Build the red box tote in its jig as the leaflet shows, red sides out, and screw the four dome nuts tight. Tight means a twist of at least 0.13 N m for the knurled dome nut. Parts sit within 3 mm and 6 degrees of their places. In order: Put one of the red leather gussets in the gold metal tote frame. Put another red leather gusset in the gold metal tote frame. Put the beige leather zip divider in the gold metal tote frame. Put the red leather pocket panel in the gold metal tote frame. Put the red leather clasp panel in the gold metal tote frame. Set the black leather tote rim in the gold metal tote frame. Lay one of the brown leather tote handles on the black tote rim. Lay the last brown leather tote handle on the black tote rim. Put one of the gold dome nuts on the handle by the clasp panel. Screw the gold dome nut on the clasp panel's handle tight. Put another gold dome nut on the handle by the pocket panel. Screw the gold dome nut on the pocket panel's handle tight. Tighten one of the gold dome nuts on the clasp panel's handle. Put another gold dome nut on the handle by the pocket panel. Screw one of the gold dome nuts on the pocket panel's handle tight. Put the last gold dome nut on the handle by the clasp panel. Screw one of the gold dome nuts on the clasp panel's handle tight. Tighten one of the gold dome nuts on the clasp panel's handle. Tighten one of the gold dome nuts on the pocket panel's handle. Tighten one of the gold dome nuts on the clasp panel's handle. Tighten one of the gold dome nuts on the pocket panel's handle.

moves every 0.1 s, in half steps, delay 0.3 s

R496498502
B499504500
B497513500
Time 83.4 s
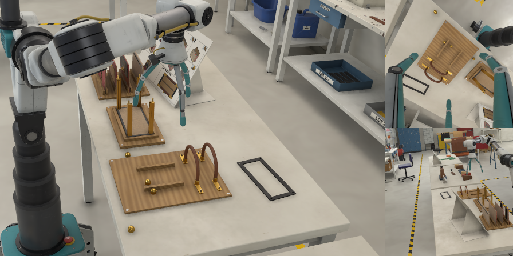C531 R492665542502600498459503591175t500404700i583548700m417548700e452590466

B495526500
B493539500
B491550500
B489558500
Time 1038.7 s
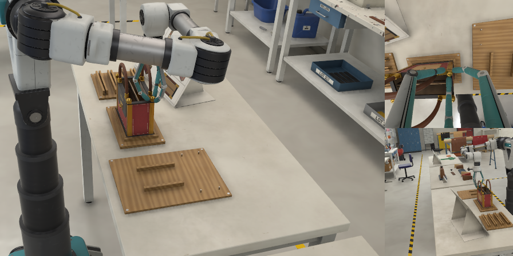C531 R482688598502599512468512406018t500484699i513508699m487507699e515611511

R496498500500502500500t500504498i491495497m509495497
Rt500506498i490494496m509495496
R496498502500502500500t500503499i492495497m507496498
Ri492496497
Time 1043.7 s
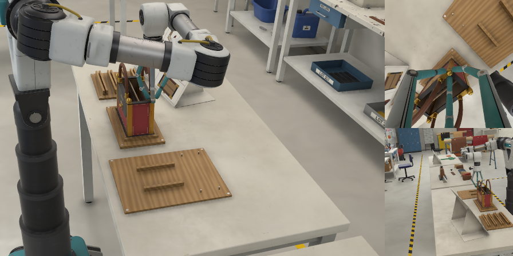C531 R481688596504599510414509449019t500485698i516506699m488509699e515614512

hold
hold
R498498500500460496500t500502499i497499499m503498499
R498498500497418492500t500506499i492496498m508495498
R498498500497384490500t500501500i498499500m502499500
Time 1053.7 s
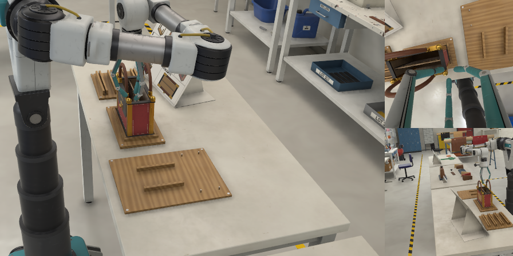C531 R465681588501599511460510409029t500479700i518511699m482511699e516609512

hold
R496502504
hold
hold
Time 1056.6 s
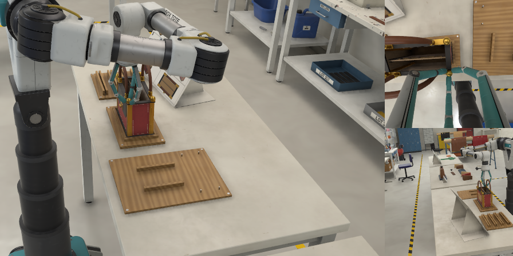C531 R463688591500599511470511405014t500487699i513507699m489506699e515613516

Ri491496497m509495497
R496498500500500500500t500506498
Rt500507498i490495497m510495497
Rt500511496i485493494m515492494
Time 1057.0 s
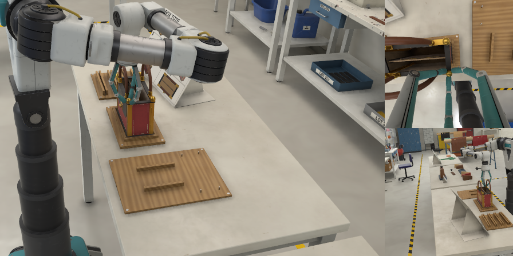C531 R463688591501599510469510406013t500488699i512507699m489506699e515613517

Rt500512495i483492493m516491493
R496500500500512500500t500512496
R496500500500530502500t500512496i482491493m517491493
R496498500500538502500t500513496
Ri480492492m517490492
Ri479493492m517489492
R498498502500506500500i478494492m517488492
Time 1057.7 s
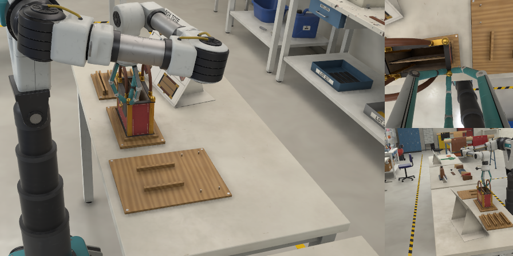C531 R463688591501599511464510407012t500488698i512506699m490506699e515614517

Rt500513495i477494491
hold
R496498500500504500500
R496498500500520502500m517486492
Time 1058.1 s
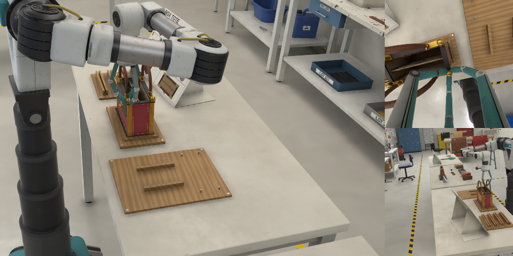C531 R463688591501599510453510413011t500489698i513504699m490506698e515614517

R496498500500536504500i476495491
R496498500500534504500
Rm516486492
Ri477492491m515486492
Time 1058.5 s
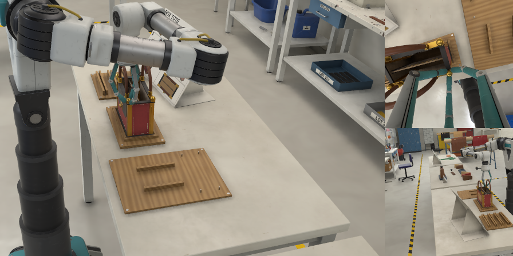C531 R463688591501599510450510414011t500489698i513505699m491506698e514615517

Rm514485492
hold
hold
hold
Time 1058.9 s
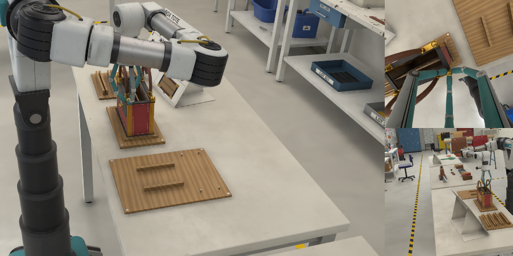C531 R462688590501599510438509422011t500489698i512507699m492507698e514616516

hold
R498498500
Rm513484493
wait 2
Rt500507498i488496496m507492497
Rt500501500i500500501m501500500
Rt500499500i501501500m499501500
Rt500498500i501501500
Ri501501499m498500499
R498500500t500498500i502502500m498500500
Rt500494500i504503500m492503500
Rt500493500i504503500
Rt500495501m494502501
hold
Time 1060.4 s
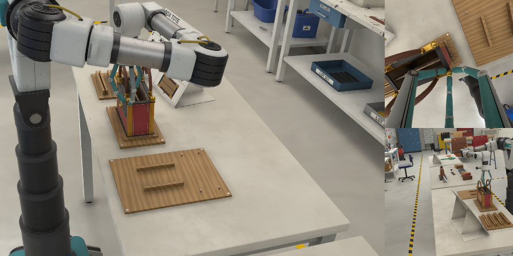C531 R462688590501599510437509422017t500485699i515508699m489508698e514616516

hold
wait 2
R498498502500482498500t500501500i499500500
R498496504500468498500
R498496504500468500500
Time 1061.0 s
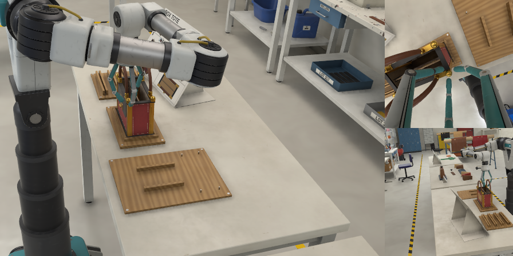C531 R463688590501599510437509422030t500478700i519511699m481511700e514616516

R498498504500480500500
hold
R498498500
hold
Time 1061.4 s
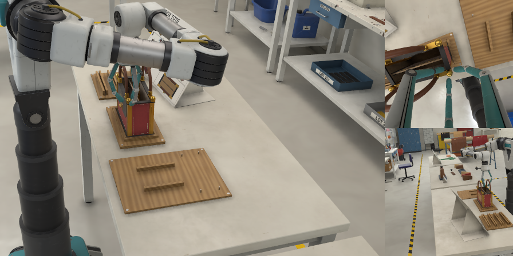C531 R463688591500599510449509415029t500479700i518511699m481511700e514615516

hold
Rt500504500i497498500m504498500
R496498500500502500500t500505499i495497499m506497499
Rt500502500i499499500m502499500
Rt500505500i497498500m504497500
R496498500500502500500i497498501
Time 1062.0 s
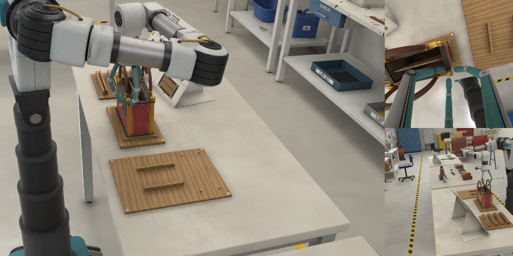C531 R463688591500599511450509414028t500480700i517510699m482510700e514615516

Rm504498500
R498498500500502500500i499499499
R498500500t500505498i494496497m506497497
R498500500500502500500t500506498i493496497m507496497
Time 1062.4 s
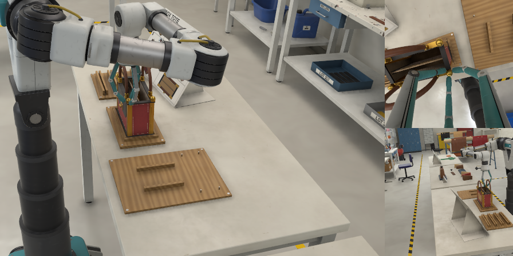C531 R463688591500599511450509414017t500486700i514508699m487507699e514615516

Rt500507497i492496497m508495497
hold
hold
Rt500509497i489493496m511493496
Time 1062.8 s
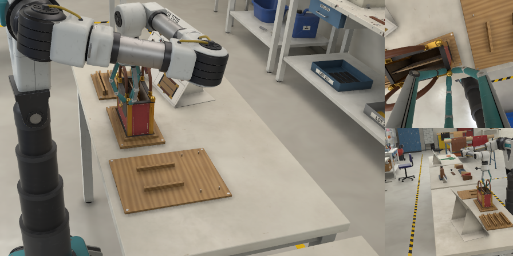C531 R463688591500599511449509415014t500487699i513507699m489506699e514615515

R496498500500504500500t500510497i488492495m512493495
R496498500498520502500
R496498502498536502500m512493495
R498498502498534502500e500500496
Ri487494495m511492495
Rm510491495
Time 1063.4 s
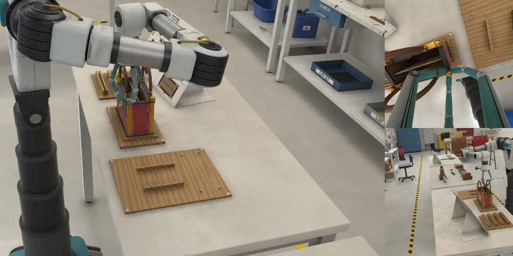C531 R462688591500599510444508418013t500488699i513507699m490506699e514616515

R496500500
hold
Ri486495495m510489495
R496498500500510500500
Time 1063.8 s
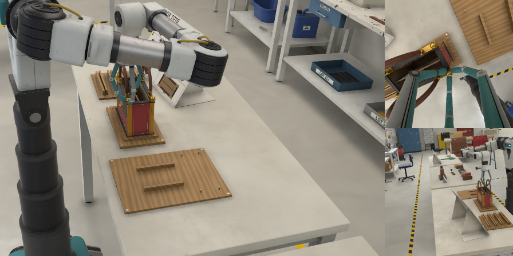C531 R462688590500600510434508425013t500488699i513506698m490507699e514616516

R496498500500528502500t500512496i484494495m511488495
R498498500500534502500t500514495i482493494m514488494
R498498500500528502500t500510496i486496495m510491495
hold
R496498500t500511496i483496494m513490494
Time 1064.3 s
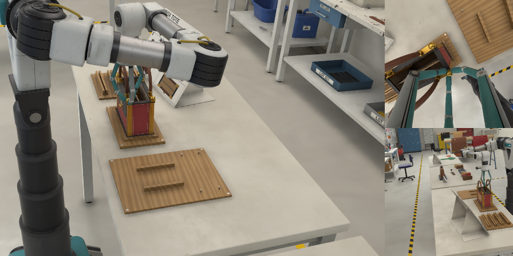C531 R462688590500599510429507430012t500488699i513506699m489505698e514616516

Rt500513495i481495493m515488493
Rt500515495i479494492m517487492
R496498500500502500500
R496498500500518502500i479495492
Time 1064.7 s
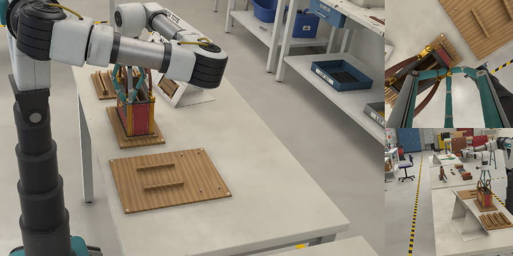C531 R462688590501599510422507437012t500488698i513505698m489506699e514617515

R496498500500534502500t500514495
R496498500500534502500
hold
Ri477498492m515484492
hold
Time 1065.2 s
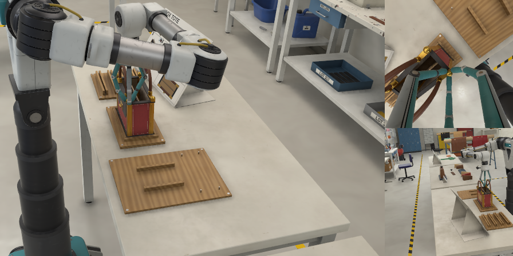C531 R462688590501599510416506446012t500489698i513504698m490507699e514617515

Ri476499492m514482492
hold
R496498500500510500500
R496498502498528502500i476500492m514481492
R496498502498536502500
R496498502500530502500i475501492m513480491
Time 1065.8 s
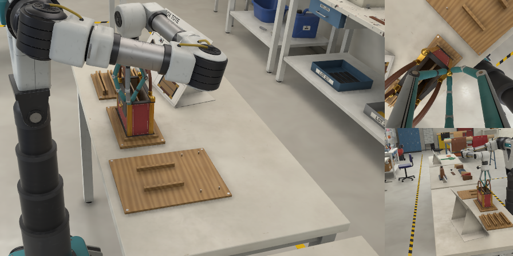C531 R462688589501599510413506451012t500488698i513504698m490508699e514618515

Rt500507498i488499497m507490497
R496498500500508500500t500499500i500501500m499499500
Ri500501500m498499500
Rt500499500i501503500m497500500
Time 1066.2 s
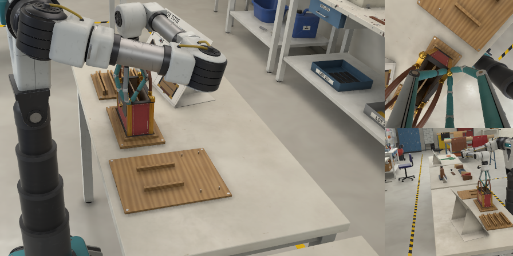C531 R462688589501600509407504464013t500488698i513504698m491509699e514619515

Rt500499500i501503500m497500500
Rt500498500i501503500m497501500
Rt500494500i504504500m494502500
Rt500492500i503504500m494502500
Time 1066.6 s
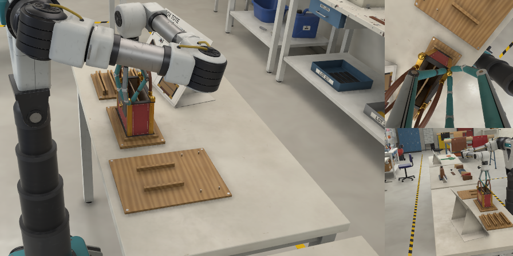C531 R462688589501600509406504467017t500486699i516503699m490509699e514619515

Rt500495501i502504501
Rm498500501
hold
Rm499500500
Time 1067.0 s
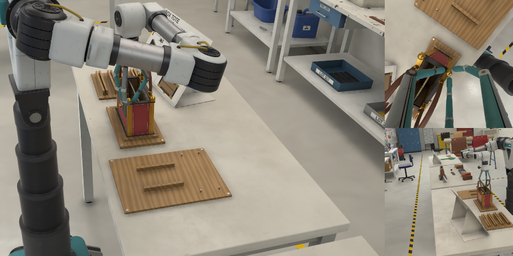C531 R461688589501600509406504467027t500480699i519508699m484511699e514619515

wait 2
R496496502t500501500i499500500m501499500
R496492500
R498484498500494498500
R498478496500488498500
R500470494500476498500
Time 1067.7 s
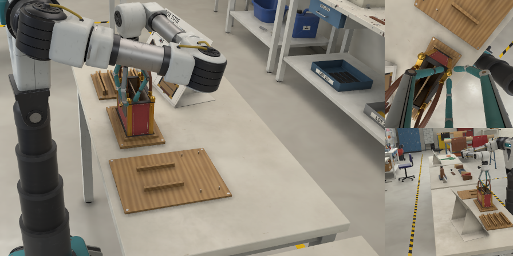C531 R461688589501600509406504467030t500479700i519511700m482511699e514619515

R503466492500466498500
R513466487502460496500
R525470480502456496500
R535478478502454494500
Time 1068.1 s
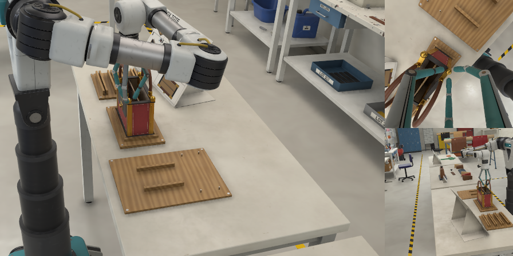C531 R462685588501600509409505459029t500479700i518510700m482510699e514617515

R543486479500454494500
R547492489500454494500
R548496503500456496500
R547498515500456496500
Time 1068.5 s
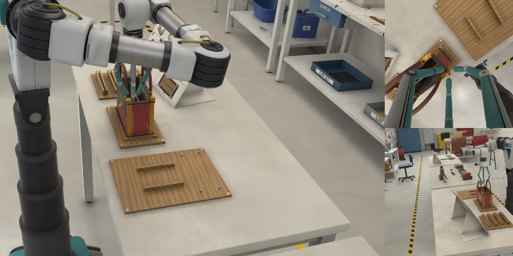C531 R467680586501599511421508439029t500479700i518510700m482510699e515613510

R546500523500454496500e503486486
R544500527500454494500
R542502531502454494500
R532504534502458496500
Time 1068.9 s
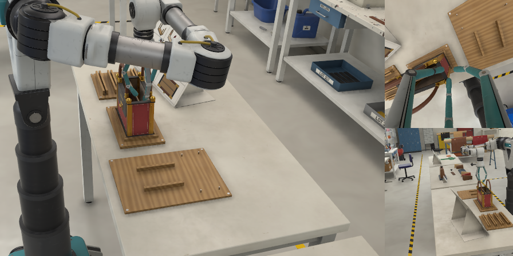C531 R475680587501599511440509421029t500479700i518510700m482510699e516611505

R520510535502462496500
R506514534500474498500
R498514528500486498500
R495510520
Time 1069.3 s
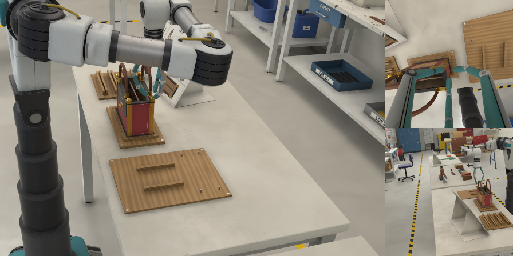C531 R482680592500599511461511408029t500479700i518510700m482510699e516609506

R495506514
R497504508
hold
hold
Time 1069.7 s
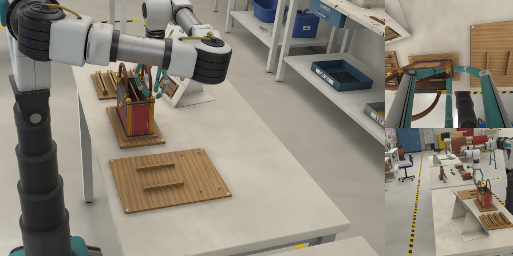C531 R483683597500599511470511405029t500479700i518510700m482510699e516610510

hold
R496504502
R496508502
R494516502
R494518502
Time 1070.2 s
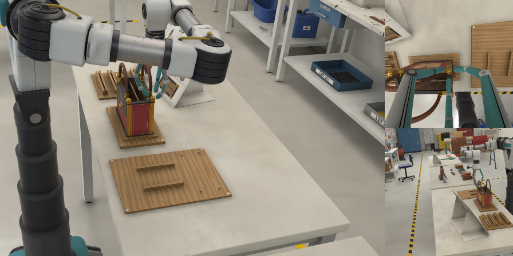C531 R483683598500599511470511405029t500479700i518510700m482510699e516611510

R494520502
R494516502
R494512502
hold
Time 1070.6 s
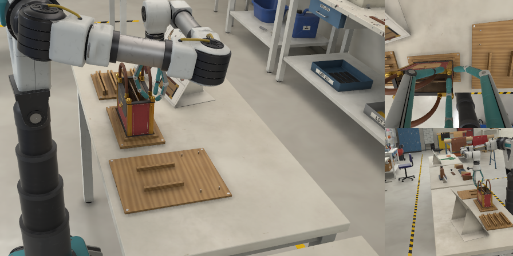C531 R482686598500599511470511405029t500479700i518510700m482510699e515612511

hold
hold
hold
Rt500501500i499500500
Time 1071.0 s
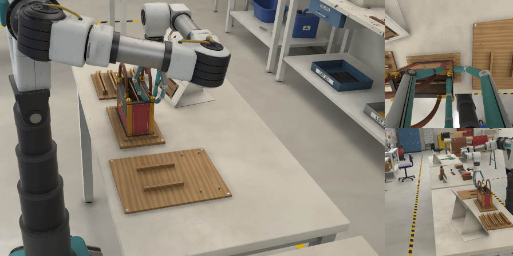C531 R482688598500599511470511405029t500479700i518510700m482510699e515613511

Rt500505498i494497498m505497498
R498496500500502500500t500503500i498499500m501499500
Rt500504500i496498500m503498500
Rt500503501i498498501
R496498502500502500500t500505500i496498500m503498501
Rt500503500i497498500m503498501
R496500502500502500500t500501500i499499500m499500500
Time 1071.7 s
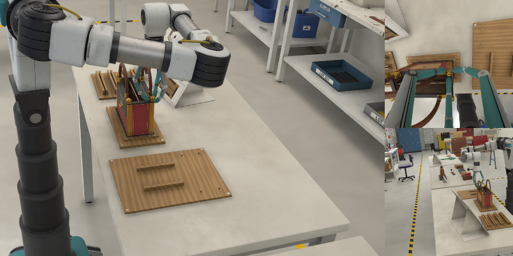C531 R482688598500599511469511406022t500483699i515509699m484509699e515613511

Rt500504499i494496498m504498498
R496498500500502500500i493496497
Rt500505498i492495497m505497498
hold
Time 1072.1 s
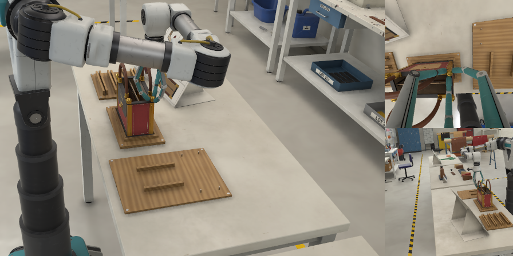C531 R482688598500599511468511406017t500487700i513508700m487507699e515613511

Rt500506498i491495497m506497498
Rt500507498i490494497m507497498
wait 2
Rt500510496i485491494m511494496
R498498502500504500500
R498498500500520500500
R498498500500534502500t500511497i484490494m511493496
R496498500500532502500i483490493m512492495
